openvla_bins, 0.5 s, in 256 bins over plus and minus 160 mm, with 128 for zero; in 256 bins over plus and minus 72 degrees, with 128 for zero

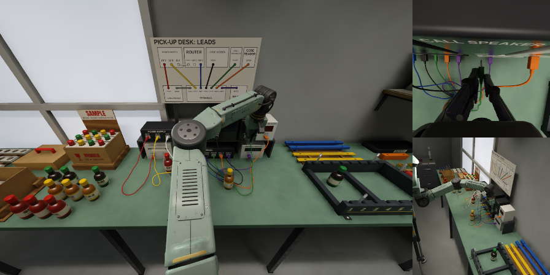R 227 10 720, -1 71 70, 100 -2 4, 11. Base. Head 0 33. Camera 579, 0 -84 -54

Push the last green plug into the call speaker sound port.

127 125 134 128 129 129 0 128 128 128 128 128
